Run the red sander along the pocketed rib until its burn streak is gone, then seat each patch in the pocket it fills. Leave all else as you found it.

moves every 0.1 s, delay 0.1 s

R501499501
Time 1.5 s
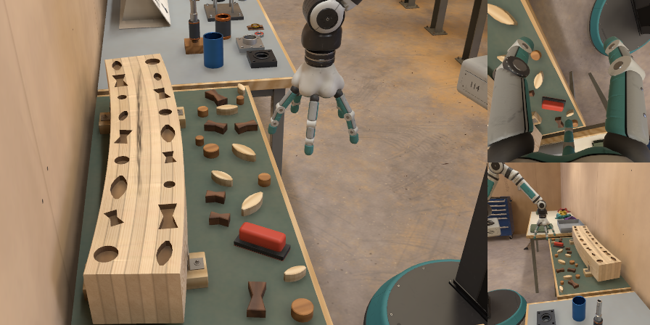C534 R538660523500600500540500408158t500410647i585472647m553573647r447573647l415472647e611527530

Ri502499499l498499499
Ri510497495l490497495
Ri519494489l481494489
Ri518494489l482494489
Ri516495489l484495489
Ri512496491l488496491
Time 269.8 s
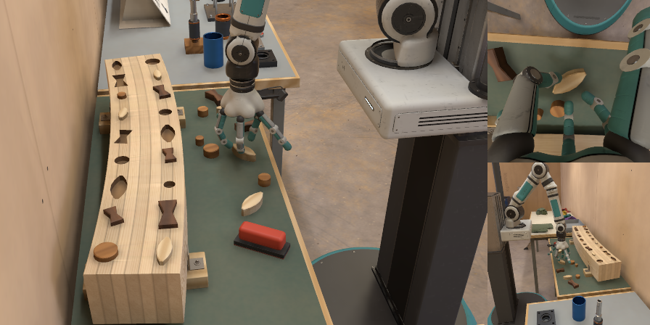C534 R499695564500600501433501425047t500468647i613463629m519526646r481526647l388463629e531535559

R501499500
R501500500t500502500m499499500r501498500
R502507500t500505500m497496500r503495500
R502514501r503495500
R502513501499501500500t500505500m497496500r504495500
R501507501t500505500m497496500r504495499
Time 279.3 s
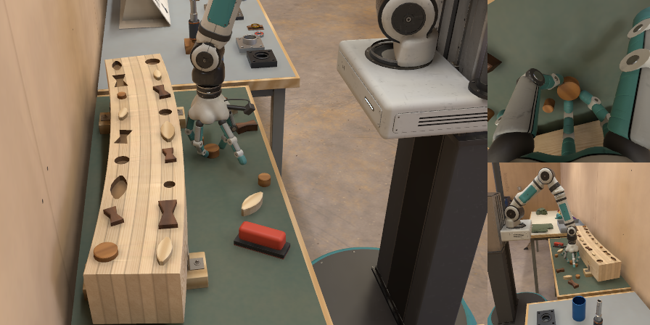C534 R480700566500600500409501459038t500473647i613463629m516522647r484521647l387463629e521544561

Rt500503498i499500501m498497498r503497498
Rt500510495i496501504m494492495r506492495l504501504
Rt500516491i494502505m491488492r509488492l506502505
R500494501t500517491i494502506m490488492r509487492l506502505
R500485503i494502505l506502505
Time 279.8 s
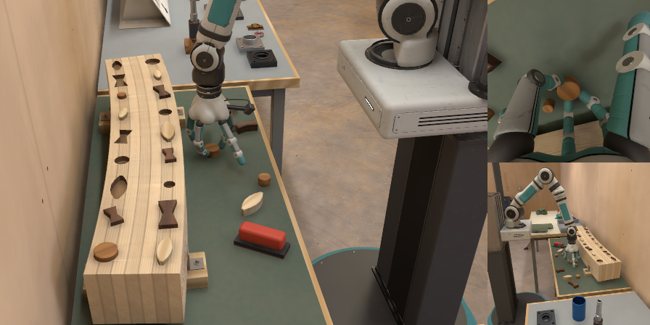C534 R480699566500600500409501459034t500475646i608465634m515520646r485520647l393465634e522544561

R498473508i494502505l506502505
R495464514i494502505m492489494l506502505
R491460523i494502504l506502504
R488459529l506502504
R486461534
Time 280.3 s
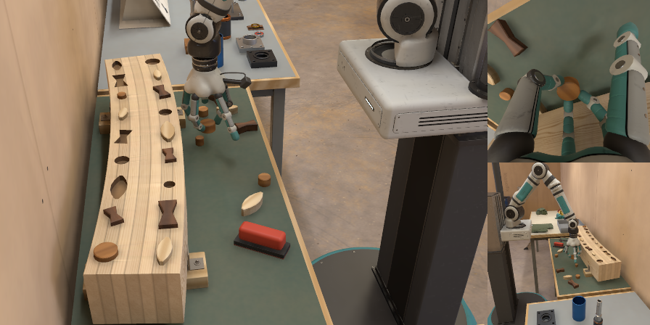C534 R476681575500600500409500459034t500475646i599468640m515520646r485520647l401468640e533535563

R485464536i496501502l505502503
R483467538i495502503
R480470539
R476474539i495502503l503501501
R473478539
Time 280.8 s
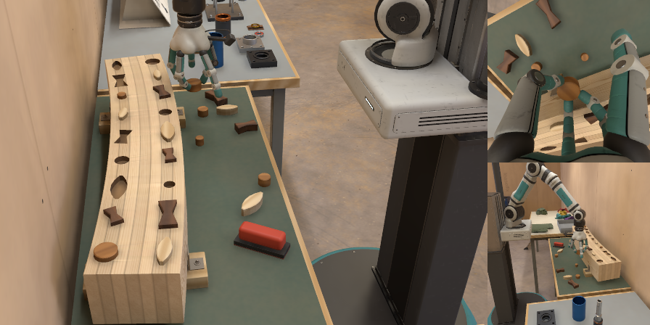C534 R465664596500600500409500459034t500475646i594470643m515520646r485520646l406470643e536533570

R470482539l503501501
R468486539l503501501
R465491538
R464495537
R466498534
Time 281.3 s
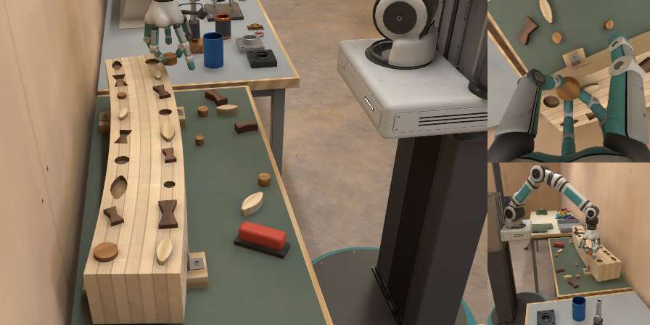C534 R447658616501600500409501459034t500475646i592470645m515520646r485520646l410471645e527544579

R471500530
R480504520
R489506511
R496503505
R500500501
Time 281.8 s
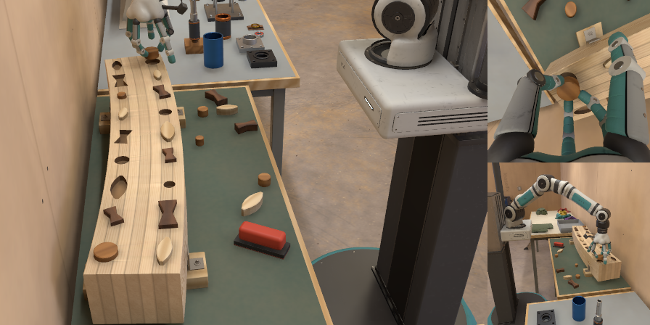C534 R437660626501600500409501459034t500475646i591470645m515520646r485520646l411471645e520555585

hold
hold
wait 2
R501498499
R501498498
hold
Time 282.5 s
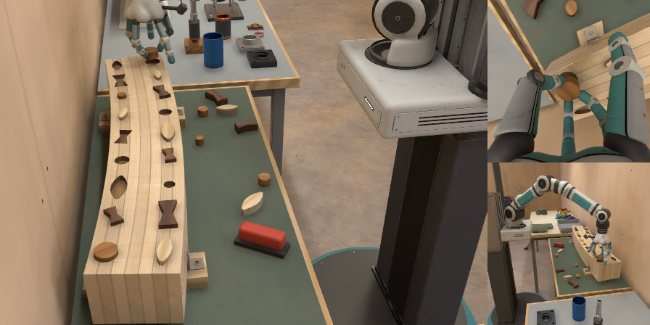C534 R437660626501600500409501459034t500475646i591470645m515520646r485520646l411471645e520555584

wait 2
R501500500
R502502501
R503504501
R503504501
R502504500
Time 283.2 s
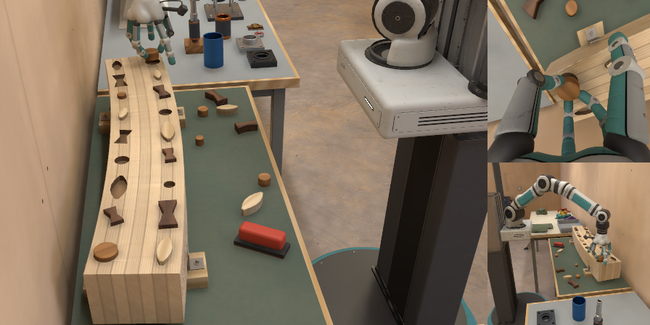C534 R437661626500600500409500459034t500475646i591470645m515520646r485520646l411471645e520555585

R502504500
R501504500
R501504500
R501504499
R501504499
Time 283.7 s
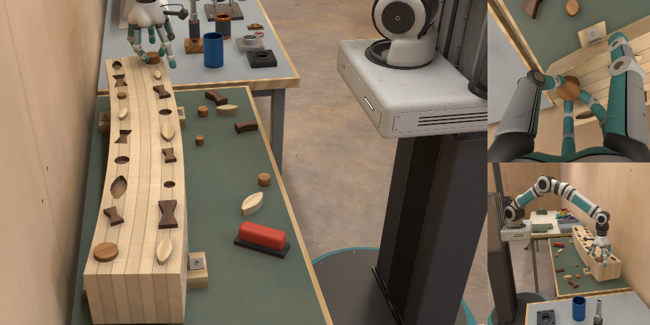C534 R438664627501600500409501459034t500475646i591470645m515520646r485520646l411471645e519556585

R501504499
R501503500
R501501500
hold
hold
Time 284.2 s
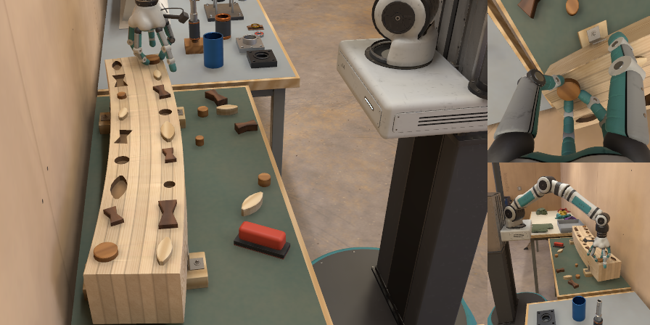C534 R437666627500600500409500459034t500475646i591470645m515520646r486520646l411471645e519557585

Rt500508496m496494497r504493496
R501499499t500501500m499500500r500500501
Rt500499500m500501500r500501500
Rm501501500r500501500
Rt500500499r500501500
R501499500t500500499i501500499m501502500r499502500l498499499
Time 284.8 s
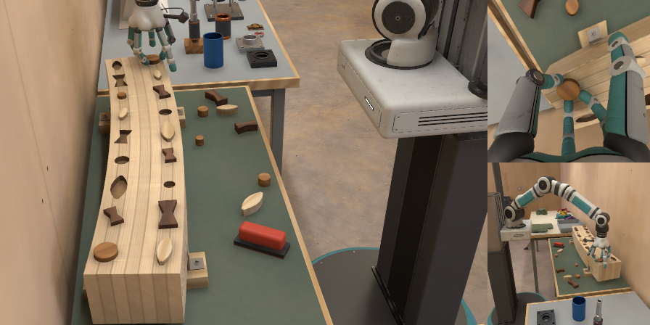C534 R438666626500600500409500459037t500472646i591470645m516521646r485520646l411471645e519557585

Rt500496500i503499499m503505500r496506500l497499499
R501497500t500493500i512496493m504507500r495508500l487496493
R501487499t500494500i513496492m503505500r495508500l484495490
R504479499t500498500i509497493r498503500l485495490
R516484495i505498496l489496491
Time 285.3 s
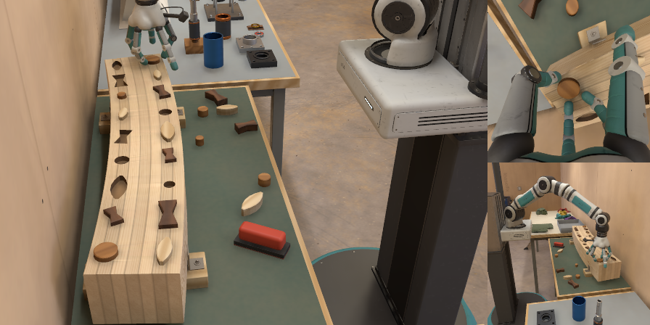C534 R437662626500600500409500459052t500466646i603467638m519527646r480528646l398467638e520555585

R527496491i504499497r501499500l493497494
R520506493i505498496l495498496
R508510497
R501509499i504499496
R500502500i504499496
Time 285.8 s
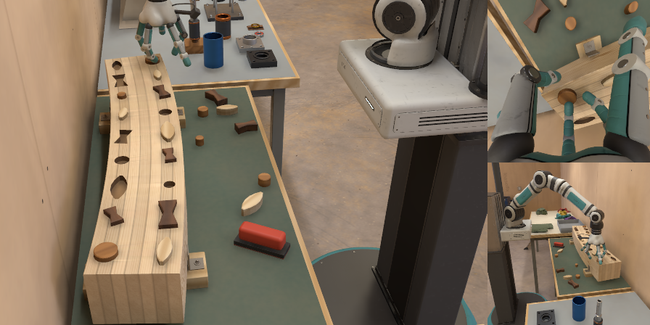C534 R445663624500600500409500459051t500466646i607465634m520527646r480527646l388463630e524550583

R501494500l499500499
R503489500i507497493
R508487504
R517491508500499500500
R529504514500496500500i504499496
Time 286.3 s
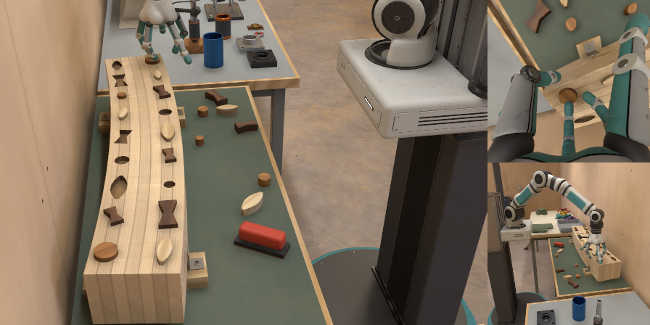C534 R447660625500600500409500459051t500466646i610464632m520527646r481527646l389464631e526547583

R538518518500495500500i504499496
R541528518500494500500
R541533515500494500500
R540538513500494500500
R537541512500494500500
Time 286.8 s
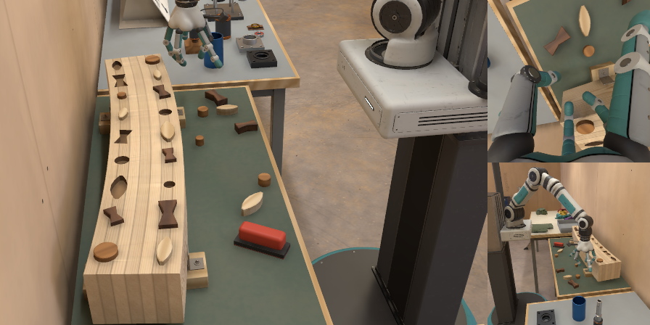C534 R467673634500600500413500450051t500466646i611464631m520527646r481527646l389464631e532546590

R529542509501494500500
R521541506501494500500
R513532503
R506520501
R502508500
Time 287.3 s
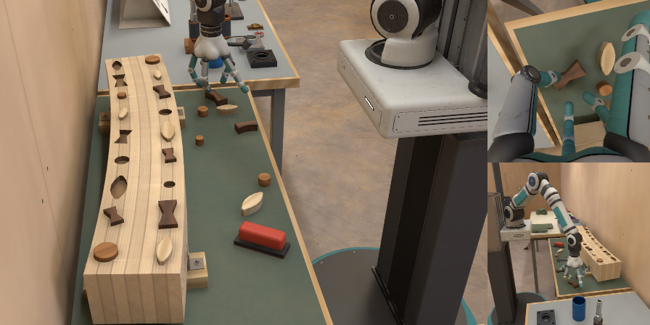C534 R478693638500600500418500443051t500466646i611464631m520527646r481527646l389464631e529553597

hold
R501499499
hold
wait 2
R502500500t500502500i502500498m498498500r501498500
R503500500t500504500m498497500r502497500
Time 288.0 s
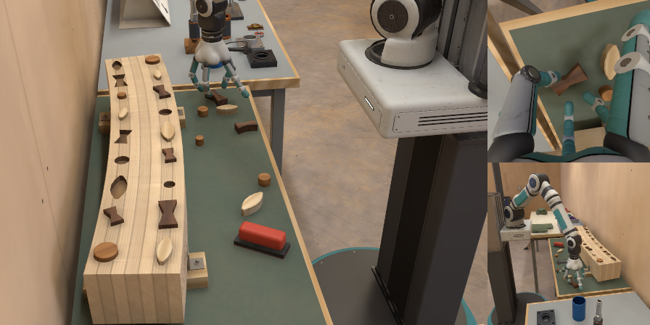C534 R479695638500600500418500443051t500467646i611464631m519527646r481527646l389464631e529553597

R503501499m498497500r502497500
R503502499t500504500m498496500r502497500
R502506499t500504500m498497500r502497500
R501510500t500504500m497497500r502497500
R501510500t500504500m497497500r502497500
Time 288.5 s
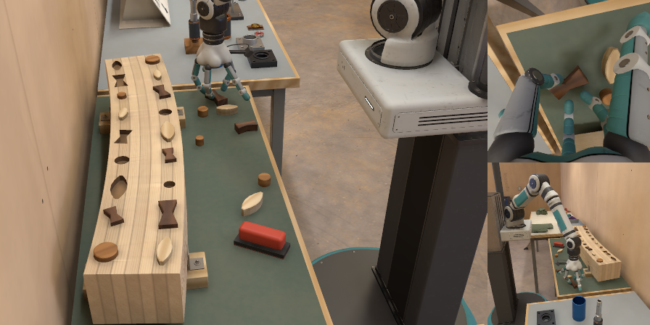C534 R479698638500600500418500443039t500473646i610465632m516522646r484523646l389464631e528555598

R501507500t500504500m497497500r502497500
Rt500504500m498496500r502497500
Rt500504500m498496500r502496500
Rt500504500m498496500r502496500
R501499499t500504500m497496500r503496500
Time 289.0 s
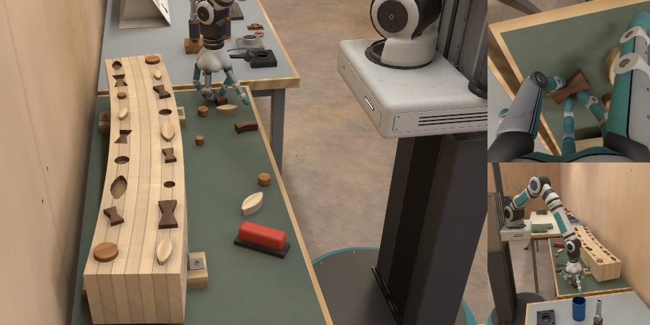C534 R479700638500600500418500443027t500479646i610465632m513517647r487518646l389464631e528556598

Rt500504500m497496500r503497500
Rt500504500m497496500r503497500
Rt500499500m497496500r503496500
R501498499m500500499r503496500
R500493499t500507497i502499498m497495497r502496498l499500499
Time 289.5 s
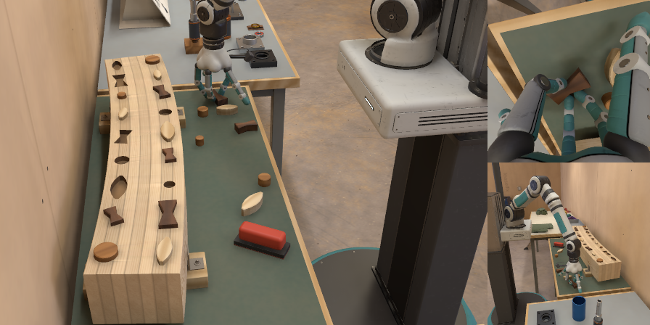C534 R479700638500600500418500443020t500480647i610465632m510514647r490514647l389464631e528556598

R499485498t500515493i499500500m494491494r504493495l502501502
R495472495500503500500t500519490i496501503m492488492r506490492l505502504
R489462491500506500500i494502504m493488492r506489492l507502506
R482457485500508500500i496501503m496487493r504488493l507502505
R478456481500509500500i498500501l506502505
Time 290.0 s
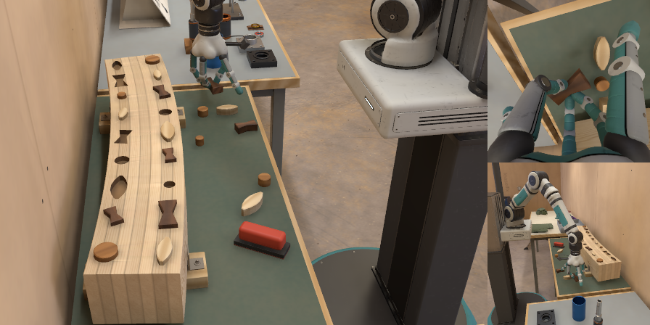C534 R476687635500600500415500448014t500484646i601467639m506512645r493513645l394466636e530550594

R474457479500510500500r503489494l505502504
R472459478500510500500i501500499m497487493l505502504
R469463476499510500500l502500501
R467466475499510500500
R465470474500509500500t500517490m498487494r502488494
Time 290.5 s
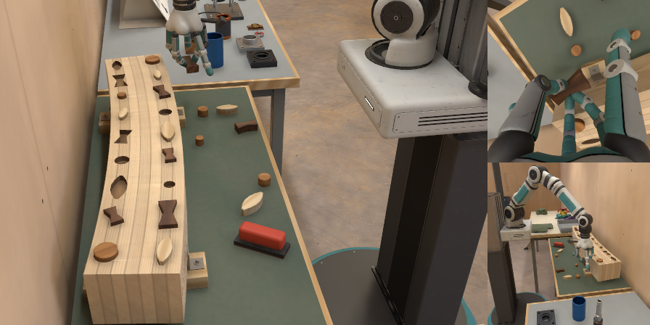C534 R458664622500600500406500466014t500484646i596469643m506512645r493513645l403468642e531542582

R462475473500508500500
R459482472
R458488471t500516490i504498497m499486493
R457494471
R457499471
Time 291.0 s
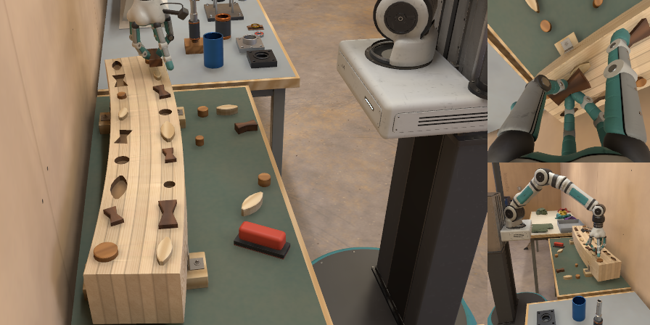C534 R436656607501600501404501473014t500484646i595469643m506512645r493513645l404469643e521548575

R459504473t500517490i504499497m500486494r501488495
R464507476
R475508484
R487507491
R496504497m500486493r500487494
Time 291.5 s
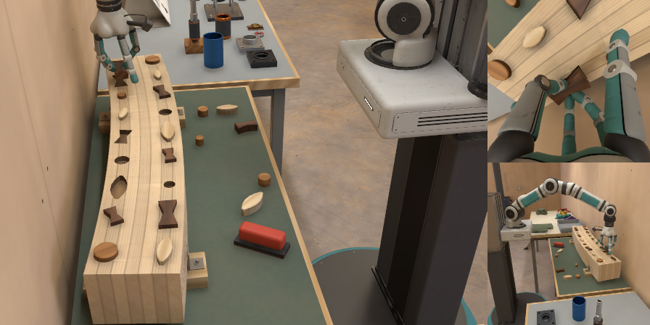C534 R419659596501600501404501473014t500484646i595469643m507512645r493513645l404469643e511560572

hold
hold
Rm501486494r499488495
hold
R502501501500501501500
R503503502500502500500
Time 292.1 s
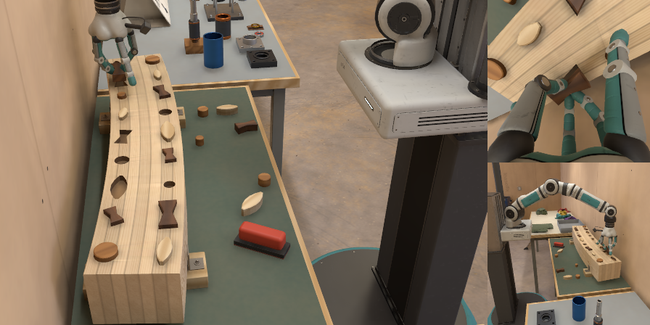C534 R419660596500600500404500473014t500483646i595469643m507511645r492512645l404469643e511560572

R503504502500502500500t500518489m502485494r498488495
R502504501
R502504501500501500500
R501504500
R501504500
